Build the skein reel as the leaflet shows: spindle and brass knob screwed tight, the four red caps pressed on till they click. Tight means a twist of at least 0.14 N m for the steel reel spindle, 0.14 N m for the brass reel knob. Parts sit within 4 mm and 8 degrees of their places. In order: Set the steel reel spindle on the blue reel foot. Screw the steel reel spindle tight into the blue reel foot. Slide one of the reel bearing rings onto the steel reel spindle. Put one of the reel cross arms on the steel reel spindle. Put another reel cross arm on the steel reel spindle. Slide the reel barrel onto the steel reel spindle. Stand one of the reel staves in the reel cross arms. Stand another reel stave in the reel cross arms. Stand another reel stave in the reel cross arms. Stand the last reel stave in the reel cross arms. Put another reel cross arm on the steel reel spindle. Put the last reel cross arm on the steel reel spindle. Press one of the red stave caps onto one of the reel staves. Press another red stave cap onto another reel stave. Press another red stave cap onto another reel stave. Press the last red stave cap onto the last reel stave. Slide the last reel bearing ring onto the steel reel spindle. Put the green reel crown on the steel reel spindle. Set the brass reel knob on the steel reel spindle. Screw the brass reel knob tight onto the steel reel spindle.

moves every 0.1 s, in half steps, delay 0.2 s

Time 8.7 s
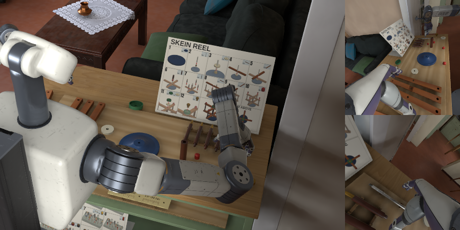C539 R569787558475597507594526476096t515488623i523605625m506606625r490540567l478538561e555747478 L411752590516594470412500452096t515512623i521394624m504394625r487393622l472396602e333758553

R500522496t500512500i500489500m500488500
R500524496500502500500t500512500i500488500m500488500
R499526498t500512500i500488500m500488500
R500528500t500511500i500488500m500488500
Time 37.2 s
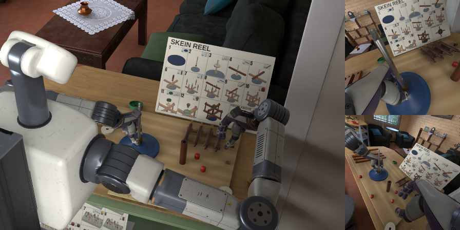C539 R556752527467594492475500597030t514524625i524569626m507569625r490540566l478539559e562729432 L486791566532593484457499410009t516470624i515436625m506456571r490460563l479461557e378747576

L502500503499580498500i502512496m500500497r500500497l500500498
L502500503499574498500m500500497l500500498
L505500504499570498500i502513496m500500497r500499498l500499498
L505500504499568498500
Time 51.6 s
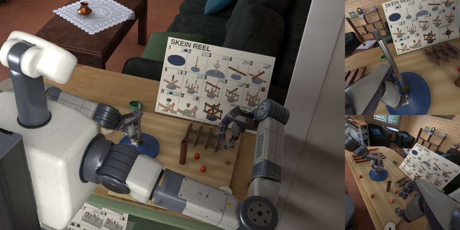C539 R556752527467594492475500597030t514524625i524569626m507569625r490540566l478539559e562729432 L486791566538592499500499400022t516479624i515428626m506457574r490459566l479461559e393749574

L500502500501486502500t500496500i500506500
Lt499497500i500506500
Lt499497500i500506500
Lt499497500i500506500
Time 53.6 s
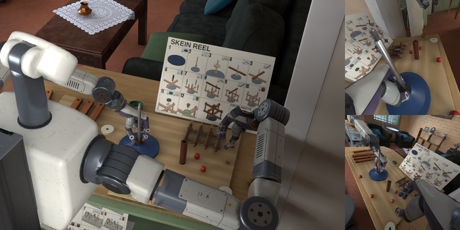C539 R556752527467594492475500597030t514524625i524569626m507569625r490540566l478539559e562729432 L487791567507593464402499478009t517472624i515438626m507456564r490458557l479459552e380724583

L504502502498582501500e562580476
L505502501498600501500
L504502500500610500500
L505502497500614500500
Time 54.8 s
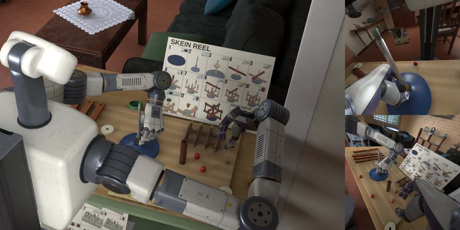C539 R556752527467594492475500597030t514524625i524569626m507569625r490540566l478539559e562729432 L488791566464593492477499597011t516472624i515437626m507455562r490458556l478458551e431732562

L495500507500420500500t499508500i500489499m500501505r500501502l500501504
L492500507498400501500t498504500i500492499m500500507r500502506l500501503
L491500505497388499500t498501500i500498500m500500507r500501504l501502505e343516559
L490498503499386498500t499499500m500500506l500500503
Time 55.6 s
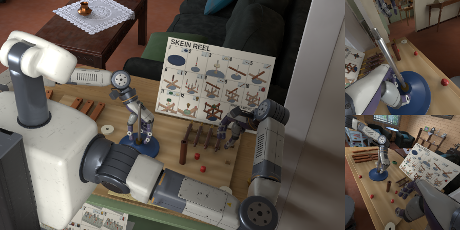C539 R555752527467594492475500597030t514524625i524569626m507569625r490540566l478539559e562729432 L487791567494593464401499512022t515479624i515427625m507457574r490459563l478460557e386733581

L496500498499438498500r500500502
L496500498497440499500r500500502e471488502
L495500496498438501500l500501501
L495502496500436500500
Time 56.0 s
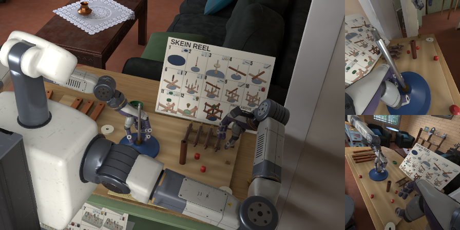C539 R556752527467594492475500597030t514524625i524569626m507569625r490540566l478539559e562729432 L486791567512593465406499467022t515479624i515427625m507457574r490459565l478460558e378725583

L499498498502434499500
L496502498500422500500
L498500497500404500500l501500500
L498500497500392500500e564572475
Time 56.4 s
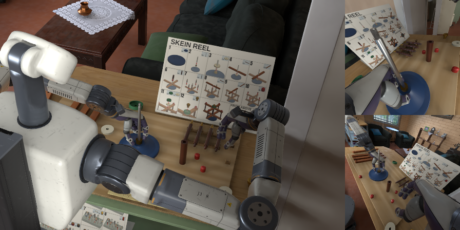C539 R556752527467594492475500597030t514524625i524569626m507569625r490540566l478539559e562729432 L486791566526593474431499428022t515479624i515427625m507457574r490459566l478461559e376735581

L499498494502388499500
L501498493503402501500e600548469
L501500493501422502500t500498500i500502500
L501502497501450502500t500495500i500504500
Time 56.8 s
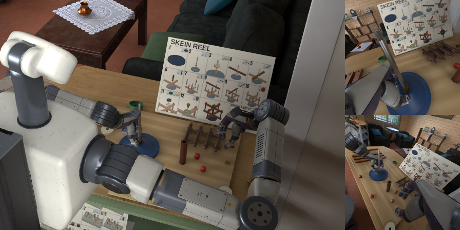C539 R556752527467594492475500597030t514524625i524569626m507569625r490540566l478539559e562729432 L486791566538592497495499400022t515479624i515427625m507457574r490459566l479461559e390748575

L499504498499472503500i500505500
L500502500499488503500t500496500i500505500
Lt500496500i500505500
Li500505500
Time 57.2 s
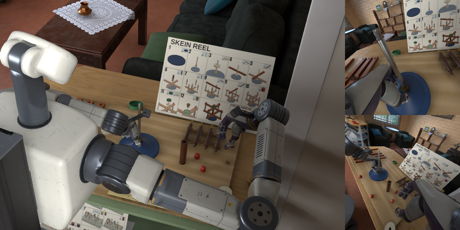C539 R556752527467594492475500597030t514524625i524569626m507569625r490540566l478539559e562729432 L486791566537593506519499402015t516474624i515432625m507457574r490459566l479461559e398751572

Lt499496500i500505500
Lt499496500i500505500
L500500500500506500500t500498499i500503499
L501500502500526500500t501492498i501508497m500500498r500500498l500500499
L500502504500552500500t501487496i502514495m500500497r500500497l500500497e446470526
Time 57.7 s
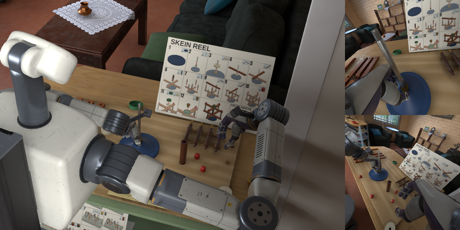C539 R556752527467594492475500597030t514524625i524569626m507569625r490540566l478539559e562729432 L486791566536593506519499402010t515471625i515436626m507457574r490459566l479461559e398751572

L499502507500582500500m500500497l501500497
L501500506500602500500t501487496i502514496m500500497r500500497e402444535
L501500506500612500500m500500497r500500497l501499498
L503500505497610499500m500500497l500500498e431428525
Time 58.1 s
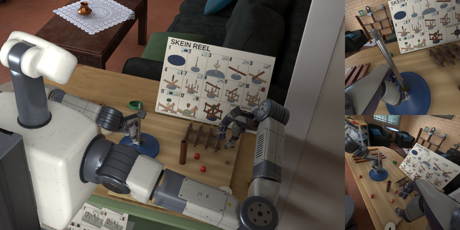C539 R556752527467594492475500597030t514524625i524569626m507569625r490540566l478539559e562729432 L486791566536593492479499402008t516470624i515437625m507457571r490460563l479461557e384743578

L503500505497592499500m500500497r500500497l500500498e469418522
L502500503499576498500m500500497l500500498
L504500502499566498500
L504500502499562498500m500500497r500499498l500499498
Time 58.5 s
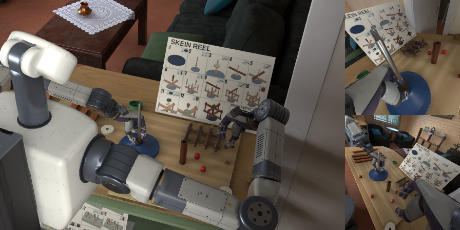C539 R556752527467594492475500597030t514524625i524569626m507569625r490540566l478539559e562729432 L486791567522593471422499438008t516469624i515437625m507457567r490460560l479460554e376729582

L505500504500558500500
L505500504500556500500
L505500501500556500500t500488497m500499499r500499499l500499499e517556490
L505502501500566500500e533586481
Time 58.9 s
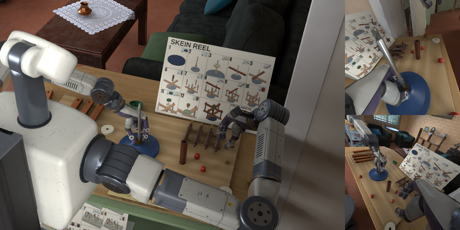C539 R556752527467594492475500597030t514524625i524569626m507569625r490540566l478539559e562729432 L487791567509593464403499475008t516470624i515437625m507457564r490459557l478459552e380724583

L504502500500584500500
L506502499498602501500m500499499r500499499
L505502497500610500500
L506502494500614500500
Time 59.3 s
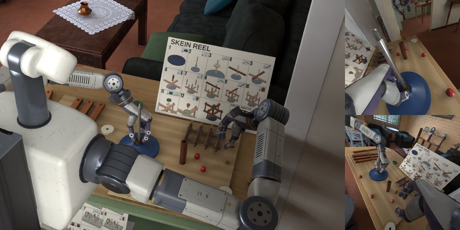C539 R555752527467594492475500597030t514524625i524569626m507569625r490540566l478539559e562729432 L487791567491593465403499524009t517470624i515437625m507456563r490458557l478458551e392736579

L503502494500616500500e664476444
L503502494501608502500
L501500495501588502500
L501500497501560502500t499492498i501509498
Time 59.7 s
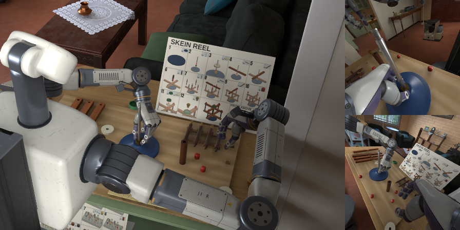C539 R556752527467594491475500597030t514524625i524569626m507569625r490540566l478539559e562729432 L487791567469593480447501585009t516470624i515437625m507455563r490457556l478458551e422734569

L500500500501526502500t500498500i500501500
L498500501503496501500t500502500i500498500
L498502504503468501500t500503500i500496500
L498504504500444500500t500507500i500492500m500500502r500501501l500501501e420510554
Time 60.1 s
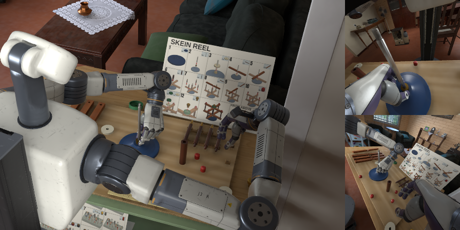C539 R556752527467594492475500597030t514524625i524569626m507569625r490540566l478539559e562729432 L488791567464593491478500598011t516471625i515436626m507455563r490457556l478458551e432732562

L497502506500418500500t500507500m500501506r500503503
L495500507500398500500t499505500r500502506l501502505
L492498507500388500500m499500506l501501504e342518558
L491500505499388498500m499500506r500500503l501502504e346504544
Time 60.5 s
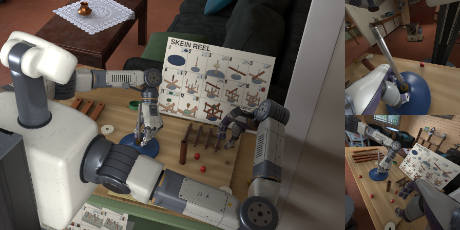C539 R556752527467594492475500597030t514524625i524569626m507569625r490540566l478539559e562729432 L487792567469593479440499580021t516478624i515428626m507456566r490460558l478459552e412735574

L492498502501392497500m499501505r500500502l501501503e366486532
L494498501501400497500m500500502r500500502e392462525
L496498500501416497500m500500501r500500502
L496500500499430498500m500500501r500500502l500500501
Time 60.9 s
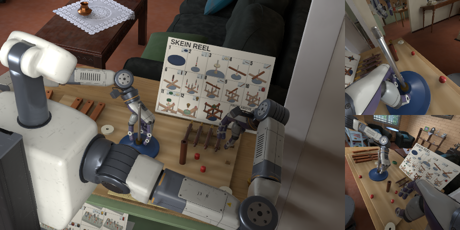C539 R556752527467594492475500597030t514524625i524569626m507569625r490540566l478539559e562729432 L487792567492593464402498518022t515479624i515427626m506457573r490460563l479462557e385733581

L496500498499438498500r500500502l500500501
L496498498499440498500e476490502
L495498496500440500500l500499501
L496500498500438500500
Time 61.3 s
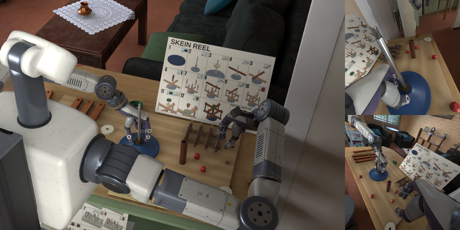C539 R556752527467594492475500597030t514524625i524569626m507569625r490540566l478539559e562729432 L486792567510593465404499471022t515479624i515427626m506457574r490460565l479462559e378725583

L499498498500438500500
L498502497500426500500
L498500497500406500500
L497500495502392499500e562570476
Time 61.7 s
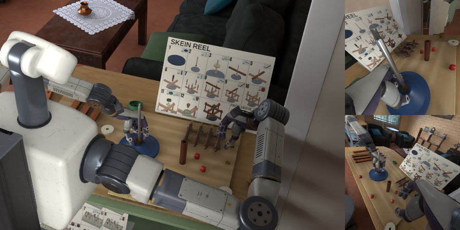C539 R556752527467594492475500597030t514524625i524569626m507569625r490540566l478539559e562729432 L486791567523593472425499434022t515479624i515427626m506457574r490460566l479461560e376734581

L501498493502388499500
L502500492502400499500e600550469
L501502493501420502500t500499500i500503500
L500502496501448502500t500495500i500507500
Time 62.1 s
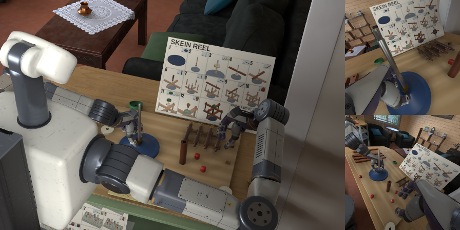C539 R556752527467594492475500597030t514524625i524569626m507569625r490540566l478539559e562729432 L486791566537593494486499401022t515479624i515427626m506457574r490460566l479461560e390747576

L499502498499470503500t500495500
L500502500499486503500t500495500i500507500
Lt500496500i500507500
L502502499t500496500i501507500
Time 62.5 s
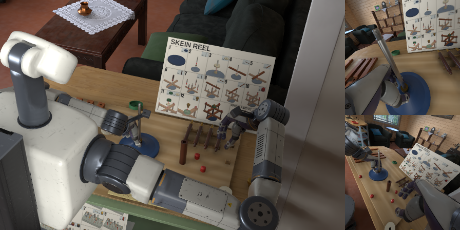C539 R556752527467594492475500597030t514524625i524569626m507569625r490540566l478539559e562729432 L486791566537593506519499402015t515475624i515433626m506457574r490460566l479461560e398751572

Lt500495500i500502499
Lt500497499i501506498
L502500499500506500500t500493498i501512497m500500498r500500498l500500499
L500500500500522500500t501488496i503517495m500500497r500500497l500500497
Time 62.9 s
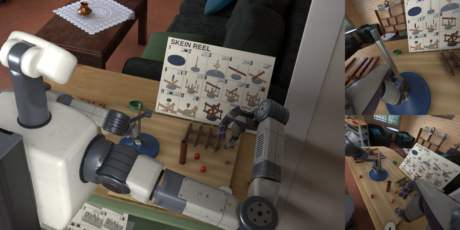C539 R556752527467594492475500597030t514524625i524569626m507569625r490540566l478539559e562729432 L486791566536593507520499402010t515471625i515436626m506456574r490460566l479461560e398751572

L498500501500544500500t501486496i503518494m500500497l501500497e451476523
L499502503500572500500m500500497r500500497
L500502504500594500500m500500497r500500497l501499498e407448535
L501500506497604499500m500500497l500500498
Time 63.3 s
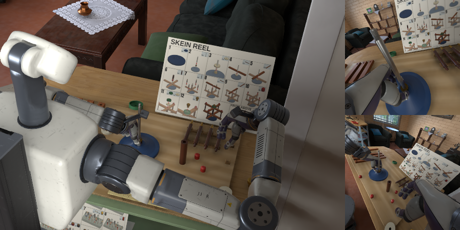C539 R556752527467594492475500597030t514524625i524569626m507569625r490540566l478539559e562729432 L486791567536593497493500400009t515471624i516438626m506456571r490460563l479461557e390747576

L502502503497604499500m500500497r500500497l500500498e429436524
L504502502499596498500m500500497l500500498
L503502501500586500500m500500497r500499497l500499498e489418520
L502502499498576501500
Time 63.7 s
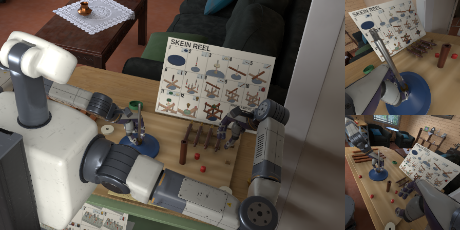C539 R556752527467594492475500597030t514524625i524569626m507569625r490540566l478539559e562729432 L487791567526593474431499428009t515471624i516438626m506456567r491460559l479460554e376735581

L501500502498566501500m500500497l500499498
L501500502499558498500t502488497m500499498r499499499
L501502502499554498500
L504502502500560500500e517558490
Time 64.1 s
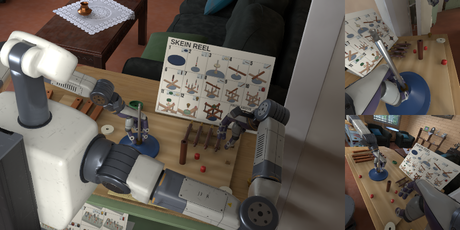C539 R556752527467594492475500597030t514524625i524569626m507569625r490540566l478539559e562729432 L487791567511593465406499467009t515470624i516437626m506456564r490459557l479459552e379722583

L504502500500570500500m500500499r500499499l500499499e530594480
L503500501498576501500
L502500499497570499500
L502500499500558500500t500490497i502514496r500499500
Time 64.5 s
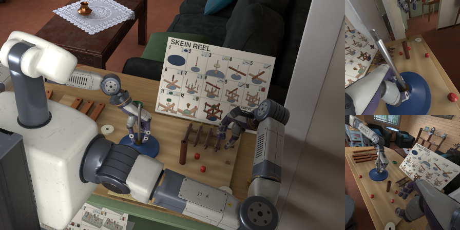C539 R556752527467594492475500597030t514524625i524569626m507569625r490540566l478539559e562729432 L487791567495593464401499511009t516471624i516438626m506455563r490458556l478458551e385735581

L500500500500534500500t500496499i501505499
L497500499500508500500t500501500i500499500r500501500
L496500500500484500500t500503500i500497500r500501500
L496500500500468500500t500505500i500496499
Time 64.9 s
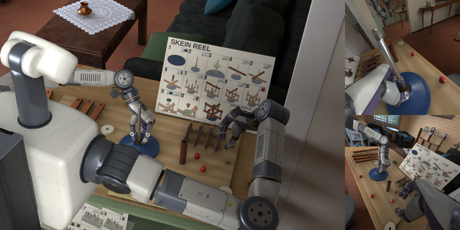C539 R556752527467594492475500597030t514524625i524569626m507569625r490540566l478539559e562729432 L487791567486593465407500536011t516471624i516436626m506455562r490458556l478458551e393737579

L497500502501450502500t500508500i500491499m500499503r500501502l500502504
L497500502501436502500t499505500i499491499m500501506r500501506l500501503
L496500500500440500500i499495500m500500507r500501505l501502506
L497498499499452498500t499494500i500504500m500501509r500501507l501501506e464470509
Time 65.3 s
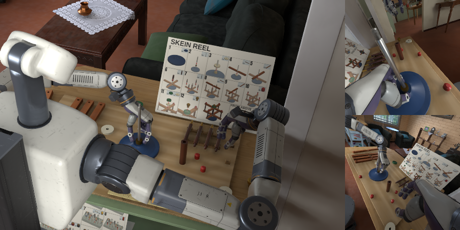C539 R556752527467594492475500597030t514524625i524569626m507569625r490540566l478539559e562729432 L487792567496593463400498506022t516478624i515428625m506455565r490459559l478459553e384735581

L499498498499470498500i500505500r500500505l501501505
L499498498499482498500i500505500
L499500498500492500500t500496500i500505500
L500500500t500496500i500505500
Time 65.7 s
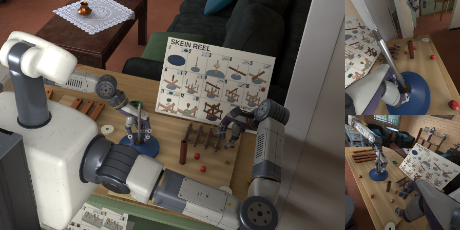C539 R556752527467594492475500597030t514524625i524569626m507569625r490540566l478539559e562729432 L487791567507593463402500482015t515473624i515431625m506456574r490460566l479461559e379731582

Lt500496500i500505500
Lt500499500i500505500
Lt500498499i500503499
L500500500500504500500t501489497i502511497m500500498r500500499l500500499
L500500500500514500500t503477492i504521492m500500497r500500497l500500497
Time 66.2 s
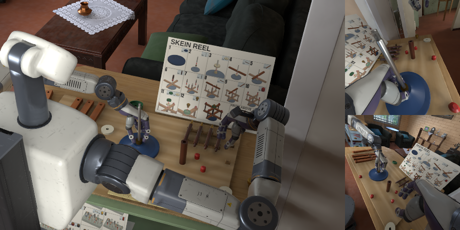C539 R556752527467594492475500597030t514524625i524569626m507569625r490540566l478539559e562729432 L487791567507593464402499480010t515471625i515435626m506456574r490460566l479461559e379731582

L503500501500528500500t504467486i506531486m500500497
L503500501500540500500m500500497r500500497l501500497
L504500500500550500500t503468486i506531485m500500497r500500497l501499498
L504500500500552500500m500500497l501499498
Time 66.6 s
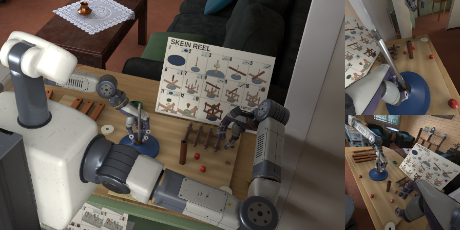C539 R556752527467594492475500597030t514524625i524569626m507569625r490540566l478539559e562729432 L487791567502593463400499493007t516469624i515437625m507456571r490460563l479461557e381733581

L506500499500554500500m500500497r500500497l500500498
L503500498500554500500
L503500498500554500500t500467485i506530486m500500497r500499497l500500498
L502500496500554500500e567492487
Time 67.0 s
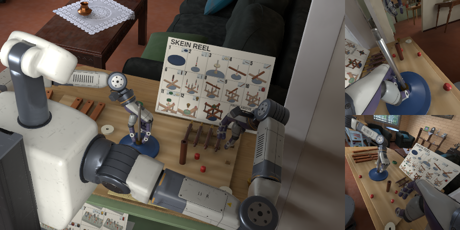C539 R556752527467594492475500597030t514524625i524569626m507569625r490540566l478539559e562729432 L487791567489593465404500528008t519469624i515438625m507456568r491460560l479460554e392737579

L502498496500554500500t498467485m500500497r499499498l500499498
L503498498500552500500
L504498500501552502500t496468486m500499498r499499499l500499499
L503498498501554502500
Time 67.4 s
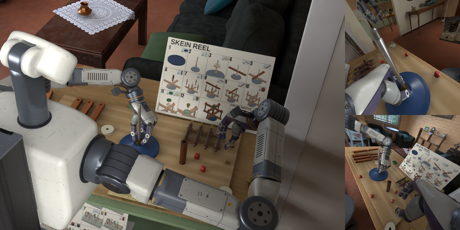C539 R556752527467594492475500597030t514524625i524569626m507569625r490540566l478539559e562729432 L487792567478593470420500560007t520468624i515438625m507456564r490459557l479459552e405736576

L503498498503554501500
L503498498501554502500t494469486i506530486r500499499
L502498499501544502500
L503496501502526499500t493469486
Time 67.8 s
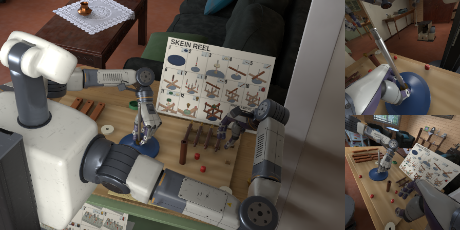C539 R556752527467594492475500597030t514524625i524569626m507569625r490540566l478539559e562729432 L487792566469593480446500584007t522468624i515438625m507455563r490458557l478459551e419735570

hold
Lt492469486
hold
Lt496475490i504525490
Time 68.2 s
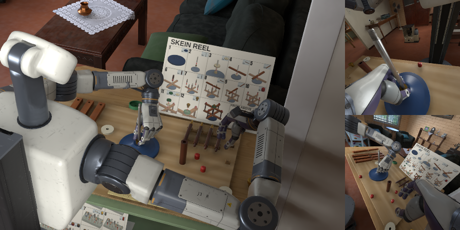C539 R555752527467594492475500597030t514524625i524569626m507569625r490540566l478539559e562729432 L487792566466593485460501592006t521468624i515439625m507455563r490457556l478459551e423734568

Lt497490497i502510497
L506498503t500501500i499499500
Lt500504500i495495500
Lt501505500i498494500
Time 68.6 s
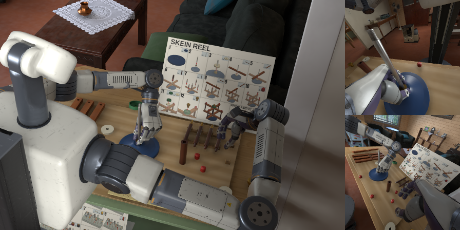C539 R555752527467594492475500597030t514524625i524569626m507569625r490540566l478539559e562729432 L486791566466593485461500592005t521467624i520440625m507455563r490457556l478459551e423734568

L504500502501498502500t497512500i498489500m500501505r500502503l500501503
Lt494512500m500502507r500502506
Lt495507500i499495500m500502508r500502506l501503504
Lt497501500m499500506r500500502l501501505
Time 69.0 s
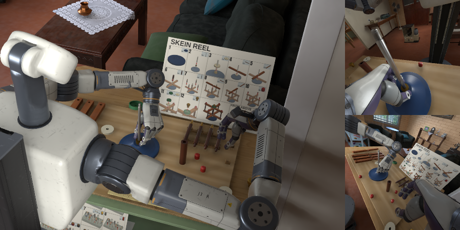C539 R556752527467594492475500597030t514524625i524569626m507569625r490540566l478539559e562729432 L488791566466593485460500592020t520477624i516429625m507456566r490459558l478459553e424734567

Lt499498500r500500502
L501498502t499498500m500499502r500500502
L505484504l500500502
L511468507m500500501r500500502
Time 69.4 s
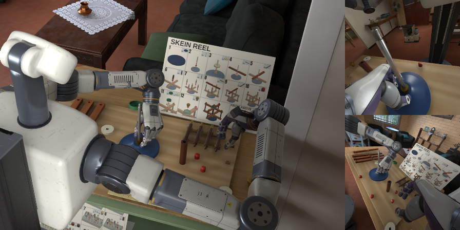C539 R556752527467594492475500597030t514524625i524569626m507569625r490540566l478539559e562729432 L487791567466593485460500592024t516480624i515426625m506457573r490460563l479461558e424734567

L522456522501494497500r500500502
L527454540501486493500r500500502
L516462560499478494500
L493476573497474495500
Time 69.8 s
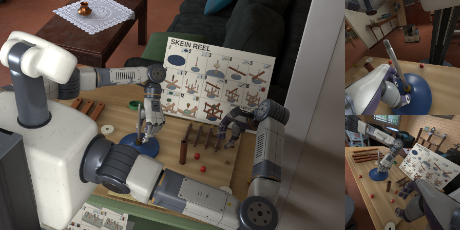C539 R556752527467594492475500597030t514524625i524569626m507569625r490540566l478539559e562729432 L490785570467593485457500590023t515480624i515426625m506457574r490460565l478461560e428729566

L456498573497472499500
L424518564497476502500e407510555
L398534547497480506500
L389538531497482506500
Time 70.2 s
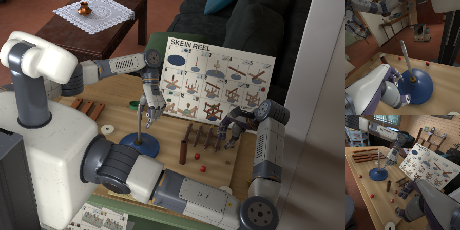C539 R556752527467594492475500597030t514524625i524569626m507569625r490540566l478539559e562729432 L487781582473594478442503582023t515480624i515426625m506457574r490460566l479461560e421728570

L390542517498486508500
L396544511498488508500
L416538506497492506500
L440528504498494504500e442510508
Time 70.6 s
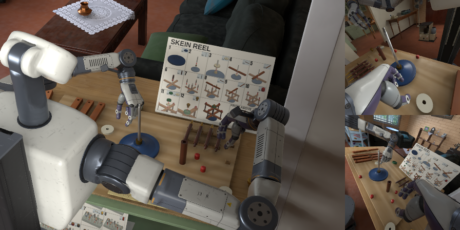C539 R556752527467594492475500597030t514524625i524569626m507569625r490540566l478539559e562729432 L465789588471592473433501575023t515480624i515427625m506457574r490460566l479461560e397734579

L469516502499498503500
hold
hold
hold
